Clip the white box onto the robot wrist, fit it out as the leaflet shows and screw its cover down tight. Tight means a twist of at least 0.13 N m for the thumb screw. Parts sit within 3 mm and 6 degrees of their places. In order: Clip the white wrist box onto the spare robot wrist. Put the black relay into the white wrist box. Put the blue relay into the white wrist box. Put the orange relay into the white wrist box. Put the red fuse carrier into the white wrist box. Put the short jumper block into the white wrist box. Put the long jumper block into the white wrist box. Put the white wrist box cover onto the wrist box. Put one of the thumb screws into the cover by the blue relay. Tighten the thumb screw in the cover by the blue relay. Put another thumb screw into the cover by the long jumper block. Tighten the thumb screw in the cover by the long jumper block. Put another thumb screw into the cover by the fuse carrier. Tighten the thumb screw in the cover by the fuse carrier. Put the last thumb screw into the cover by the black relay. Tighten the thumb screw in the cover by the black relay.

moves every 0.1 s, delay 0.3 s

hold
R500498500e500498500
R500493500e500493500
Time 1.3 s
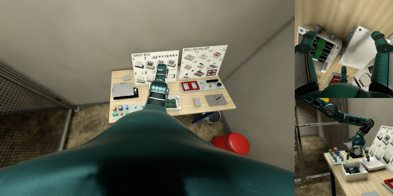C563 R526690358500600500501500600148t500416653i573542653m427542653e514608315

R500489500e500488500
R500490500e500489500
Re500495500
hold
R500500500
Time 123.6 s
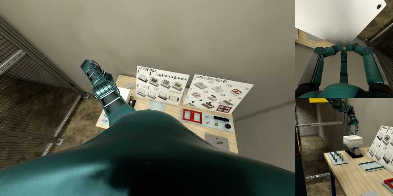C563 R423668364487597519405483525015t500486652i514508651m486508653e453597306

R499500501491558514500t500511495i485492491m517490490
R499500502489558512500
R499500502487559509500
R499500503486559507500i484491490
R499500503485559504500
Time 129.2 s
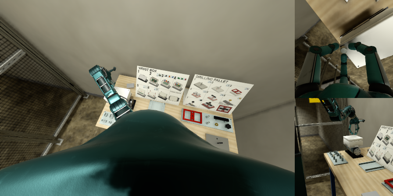C563 R423668364500600500524500403030t500476652i520511652m480511652e466620294

Rt500504500i496498500m503498500
Rt500499500i496498500m503498500
Ri496498500m503498500
Rm503498500
R500500500t500502499i498499499m502499499
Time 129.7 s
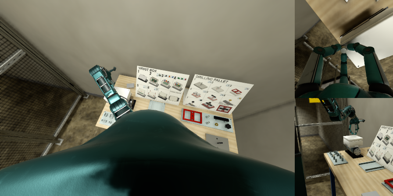C563 R423668364500600500524500403020t500483653i516509652m483510652e466620294

Rt500506498i494496497m506497497
Rt500507498i493496496
R500500500500504500500t500507497i491495495m508496496
R500500500499524500500t500507497i490494494m509495495
R500500499499546500500t500508496i489494494m510494494
R499500500500558500500i489494494m511494494
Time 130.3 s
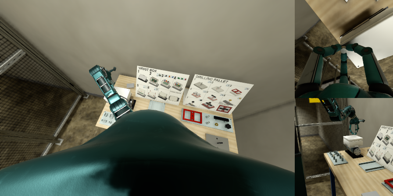C563 R423668364500600500523500403016t500483652i514508652m486508652e466620295

R499500500501560500500t500510495i487493493m513493493
R500500499502560502500t500511495i486492492m514492492
R500500499504560504500i485492492
R501500499506560508500
R501500498507561512500i486492492
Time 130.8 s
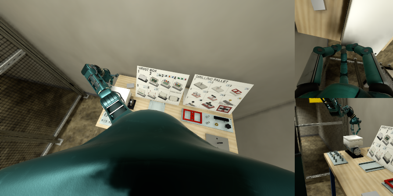C563 R423668364499600500442499418015t500484652i513507652m486508651e457611299

R501500498506560514500
R501500499503559515500
R501499500500559516500
R501499500497559516500i486493492m516491490
R501499500494558515500
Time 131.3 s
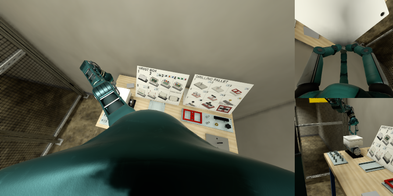C563 R423668364488598517401486511015t500484651i512507651m485508652e453598305

R501499501492558514500i485493492m516492491
R500499501490558513500i484493491m516492491
R500500501489558512500t500509496i484492490m515492491
R500500501487559509500i483492490m515493492
R500500502486559506500i483492490m515493492
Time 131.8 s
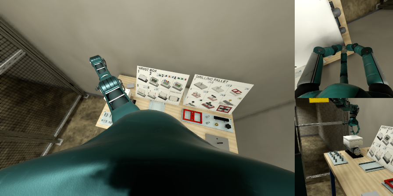C563 R423668364486596523465473590015t500485651i513508652m486508651e459596311

R500500502485560503500i483492490m514494493
R500499502485560500500t500510495i483493490m514494493
R500500502488559499500i483493490m514494493
R500500501492559498500i483493490m514494493
R500500500497559499500i484493491m514494493
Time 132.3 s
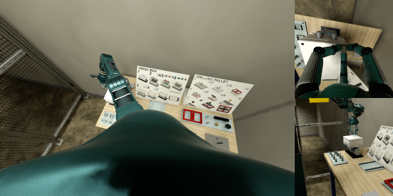C563 R423668364495599510564496576014t500484652i513508652m487508651e466597314

R500500500500560500500i484494491m514494493
R501500499501561501500i484494491m514494493
R500500499501558501500i484494491m514494493
R500499499502539500500i484494492m514494493
R500499500502517500500i484494492m514495493
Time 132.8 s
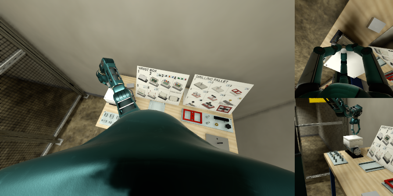C563 R423668364501600499598499482014t500484652i513507652m487508651e470613305

Ri484494492m514495493
Ri484494491m514495493
Rt500509496i487495493m512496494
Rt500503499i495498498m505498498
R500500500500499500500t500499500i501500500m499500500
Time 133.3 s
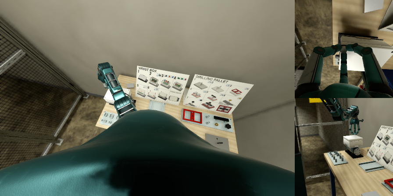C563 R423668364500600499580500440014t500484652i513507652m487508651e470620298

Rt500499500
R500500500500496500500t500498500i501501500m499501500
R500500500500477500500t500498500i502501500m498501500
R501501500500456500500t500496500i503502500m497502500
R501500500500443500500m498501500
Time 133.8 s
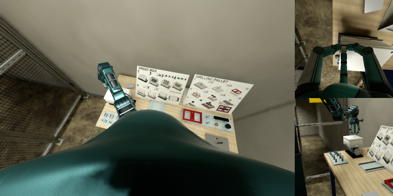C563 R422668364500600499581500441018t500482652i515508652m485509651e470620298

R500500501500440500500i503502500m498501500
R499499501502440501500t500499500m498501501
R500499500505440502500t500499500i502501500m498501501
R501498498510440503500m498501501
R501498498514440503500
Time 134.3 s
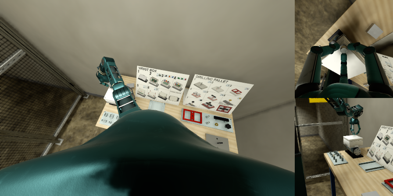C563 R423668364501600500598499521026t500478652i518511652m482510651e470610307

R501499497515440500500t500499500
R501498498514440497500
R500498499513441494500
R499499499513442491500
R499499499512442489500
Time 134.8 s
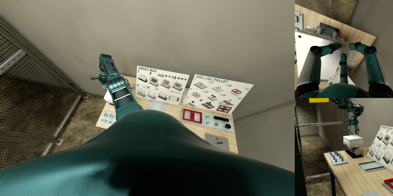C563 R423668364490598518529486595029t500477652i520511652m481511652e466598314

R500500499510442487500
R500500500508442485500
R499501501506442484500
R499501501503442484500
R499501502500441484500
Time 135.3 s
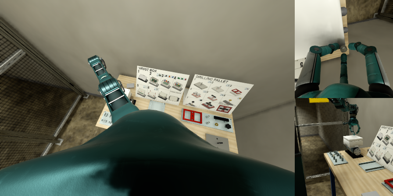C563 R423667364484596522432473568029t500477652i520511652m481511652e458597310

R498501502496441485500
R498500502493441486500
R499500502494443489500
R500501501496445493500
R500501500497445496500
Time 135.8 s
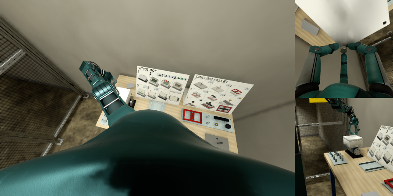C563 R423668364493599508404495472029t500477652i520511652m481511652e452598305

R500500500499443499500
R501501500500441500500
R502501500501440500500
R501500501501455500500
R501500501501478501500
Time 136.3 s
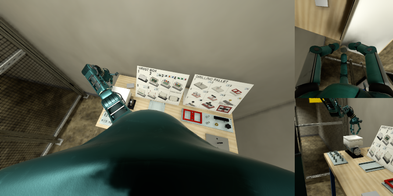C563 R422668364500600499472499404029t500477652i520511652m481511652e458612298

R500500500
hold
hold
Rt500504500i496498500m504498500
hold
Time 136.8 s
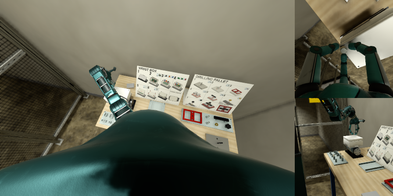C563 R423668364500600500524500403029t500477652i520511652m481511652e466620294

Rt500504500m504498500
Rt500504500i496498500m504497500
Rt500504500i496498500m504498500
Rt500504500
Rt500502499i497498498m504498498
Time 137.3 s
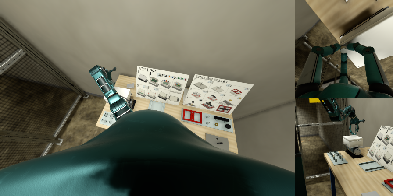C563 R423668364500600500523500403021t500481652i516509652m484509652e466620295

Rt500505497i493496496m508495495
Rt500508496i490494494m512493493
hold
R500499500499515500500m510494494
R500500499499538500500
R500500499500554499500
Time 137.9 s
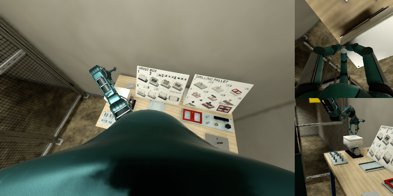C563 R423668364500600500523500403015t500484652i513508652m487508652e466620294

R500499499500559499500t500508496m511494494
R500499499501560501500t500509496i489494494m513493493
R500499499503561503500t500510495i487493493m514492492
R501499498506561507500i487492492m515491491
R501499498508560511500
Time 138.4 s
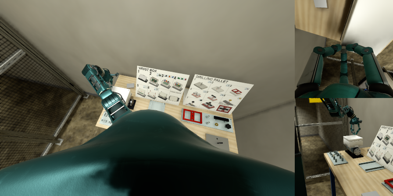C563 R423668364499600499450499414015t500484652i513508651m487508652e458612298

R501499498507560513500
R501499498504560515500
R501499499501559516500t500508496i490494495m513492492
R501499499498558516500t500507497i492495496m512493493
R501498499495558515500t500508497i490494495m514492492
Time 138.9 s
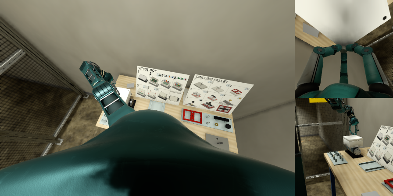C563 R423668364489598516401489503014t500484651i513507651m486508652e452598305

R500499500493558515500t500509496i487493492m515491490
R500499500491558514500i486492492m516490490
R500499501489558512500i486492491
R500500501487559510500
R500500501486559507500
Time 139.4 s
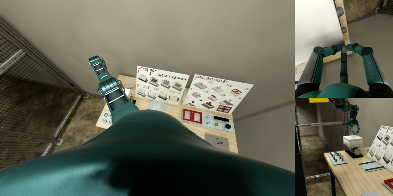C563 R423668364485596524458472586014t500485651i514508652m486508652e459597310

R499500502485559504500
R499499502484560501500
R499499502487560499500i485492491m514492492
R500500501491559498500
R500500501495558499500
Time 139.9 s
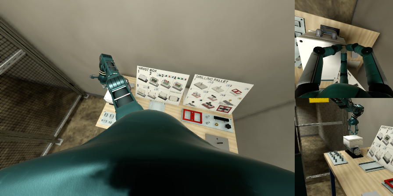C563 R423668364494599511558494581014t500484651i513508652m487507651e466597314

R500500500498559500500t500510495i486493492
R500500499500560501500
R501500499501561501500
R500499500501548501500
R500499500501525500500
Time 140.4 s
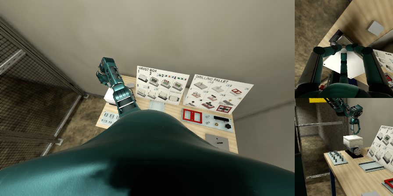C563 R423668365501600500600499491014t500484651i513508651m487508651e470612306

hold
Rt500506497i491495496m510494495
hold
Rm510494495
Rt500505498i493496497m508496497
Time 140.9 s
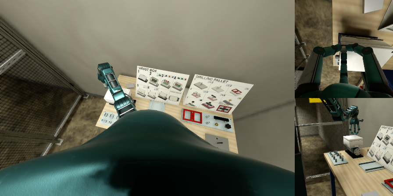C563 R423668364500600500580500440014t500484651i513508651m487508651e470620298

Rt500502499i498499499m503498499
R500500500500499500500t500499500i500500499m499500500
Rt500499500i501501500
R500500500500495500500t500498500i501501500m499501500
R501500499499476500500t500498500i502501500m498501500
R501500500499456500500t500496500i503502500m497502500
R500500501500445500500t500498500
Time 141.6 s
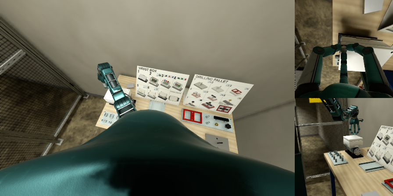C563 R422668365500600500581500441018t500483652i515509652m485509652e470620298

R500500501500443501500m497501500
R500500500501445501500t500499500i502501500m498501500
R500499500503448502500t500498501m498501500
R500499499507447502500i502501501
R501498498512445503500
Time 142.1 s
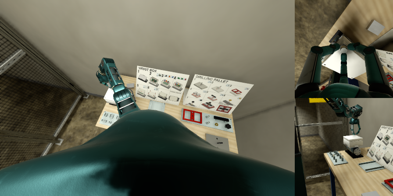C563 R423668364501600500600499509025t500479652i518510652m482510652e470611307

R501499497514443502500t500499500
R501500497515443499500
R500498499514443496500
R500499498513444493500
R500498499512445490500
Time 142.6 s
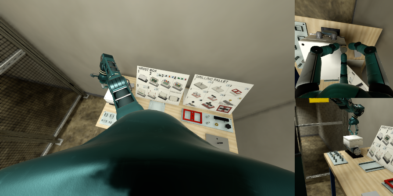C563 R423668364492599514549492587029t500477653i520512653m480511652e466598314

R500499499510445488500
R499499500508445486500
R499500500507444486500
R499501501505444486500
R500502501503444485500
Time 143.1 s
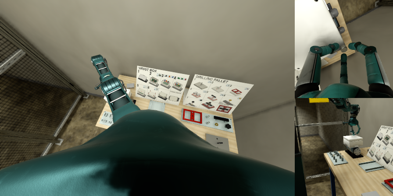C563 R423667364484596523453472584030t500477652i520512653m480511652e459597311

R499500502500443485500
R498501501496443485500
R498500502494443487500
R498500502492443489500
R500501501494459492500
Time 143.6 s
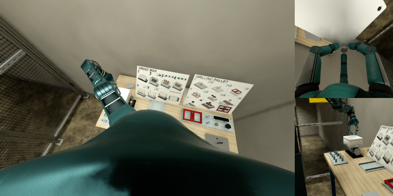C563 R423668364488598515401488501030t500477652i520512653m480511652e453598305

R500500501498481496500
hold
hold
Rt500501500i499499500m501500500
Rt500505500i495497500m504498500
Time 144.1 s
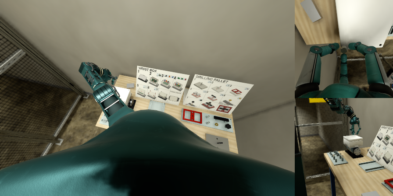C563 R423668364500600500427500431030t500477652i520512653m480511652e452601303

hold
Rt500505500i495497500m504498500
Rt500505500i495497500m504497500
Rt500505500i495497500m504498500
Rt500500499i499500500m502499500
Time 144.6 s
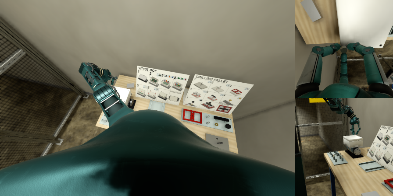C563 R423668364500600500427500431021t500481652i516509653m483510652e453601303

Rt500505497i492496495m507496496
Rt500512494i484491490m515491491
Rt500518491i478487485m522488486
hold
R500500499503516503500
R501500498507538507500
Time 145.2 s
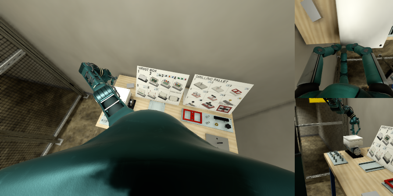C563 R423668364500600500427500431015t500484652i513508652m486508652e453601303

R501500498508553511500
R501500498507557514500
R501500498505558515500
R501500499502557515500
R500499500498556515500
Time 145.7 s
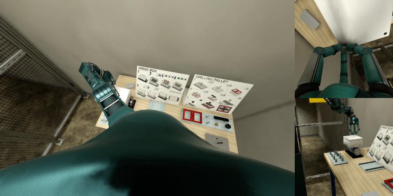C563 R423668364493599509405496469014t500485652i512507652m486508652e452599304

R500499500496556515500t500515493i480489488m522487485
R500499501494556515500
R500499501492555514500
R500499502490555512500t500514493i479488486
R500500502488556511500
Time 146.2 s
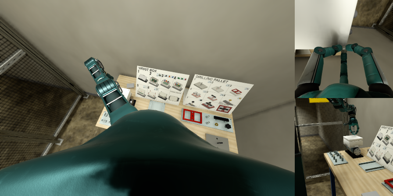C563 R423668364485596523427474563014t500486651i513507652m485508653e456597309

R500500502487557508500
R500500502487557506500
R500499502486557502500
R500499502486557499500
R500499502488556499500
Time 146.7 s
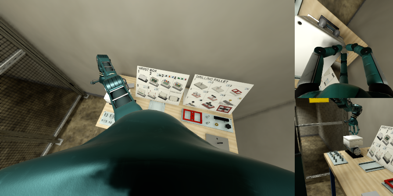C563 R423668364489598518519484597014t500486651i513508653m486508652e464596313

R500500501492555499500
R501499500496555500500
R501499499499556500500
R501499499501553500500
R501499499501545500500
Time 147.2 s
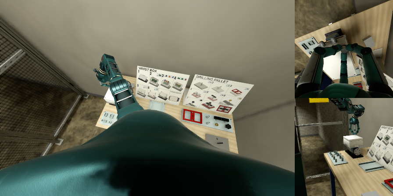C563 R423668364500600501593499538013t500485652i513507652m486508652e469604311

R500499499501535500500
R500499499501526500500
R500499499501520500500
R500499499501515500500
R500499499501509499500
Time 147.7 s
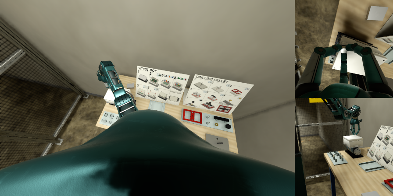C563 R423668364500600499590499457014t500485652i513507652m486508652e471618300

R500499499501504499500
hold
hold
Rt500508496i489494494m511494494
R500499500500500500500t500501500i499500500m501500500
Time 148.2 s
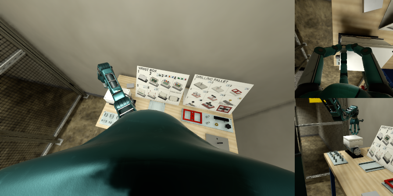C563 R423668364500600499579500438013t500485652i513507652m487508652e470620297

Rt500499500i501500500m499500500
R500500500500499500500t500498500i501500500m499501500
Rt500498499i501500499m498501499
Rt500498499i501501499
R501500500t500494500i506504499m494503500
Ri507504500
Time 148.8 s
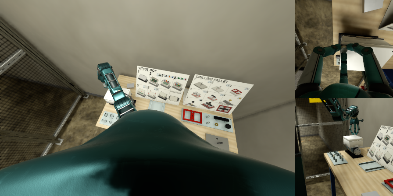C563 R422668364500600499579500439018t500483652i515509653m485508652e470620298

Ri505503500
R500496500m498501501
R501487499t500499500
R502482494500499500500
R506485482500496500500
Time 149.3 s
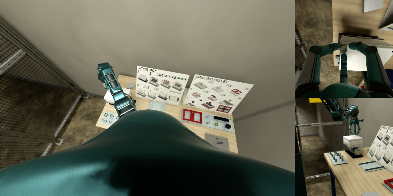C563 R423668364500600499579500439031t500477652i522512652m480512652e470620298

R511492469500492499500
R516498458500489499500
R518503453500488500500
R518506450499487500500
R518508449499487499500
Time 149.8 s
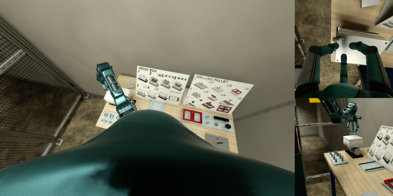C563 R426661356500600500584500445032t500476652i522513652m479512653e472624294

R518510449499486499500
R518514450499486500500
R517519452499485500500
R517524454499485500500
R516528456499484499500
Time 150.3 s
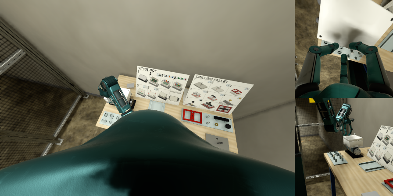C563 R435665330500600501594500466032t500476652i522513652m479512653e482637276

R516531458499484499500
R515533459499485500500
R514533460499485500500
R513532463499486500500
R512528468500487500500
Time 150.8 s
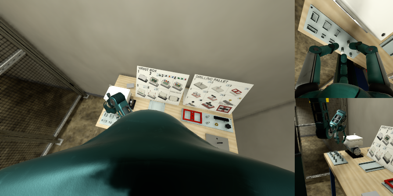C563 R444679307501600500600499493032t500476652i522513652m479512653e494644257

R509521476500490500500
R506513484500494500500
R502506493
hold
hold
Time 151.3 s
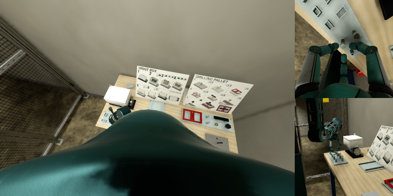C563 R450692291501600500599499515032t500476652i522513652m479512653e505645241

hold
hold
R500508500
R500516500
R499519500
R499517501
